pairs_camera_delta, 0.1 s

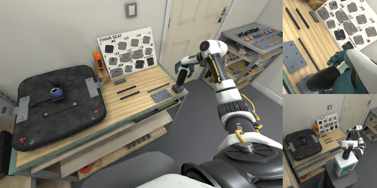R 261 -127 750, 0 62 78, -82 -45 36, 61, tips 15 11 124, 24 87 126, 6 88 125, -10 40 65, -21 39 59. Base. Head -20 50. Camera 677, 0 -63 -78

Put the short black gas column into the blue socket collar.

position x=+0 y=+3 z=+5 rotation rx=+0.1 ry=+0.0 rz=+0.0 grip=+6 thumb thumb_x=+0 thumb_y=-5 thumb_z=+0 index index_x=+0 index_y=+1 index_z=+0 middle middle_x=+0 middle_y=+0 middle_z=+1 ring ring_x=+0 ring_y=+0 ring_z=+1 little little_x=+0 little_y=+0 little_z=+1
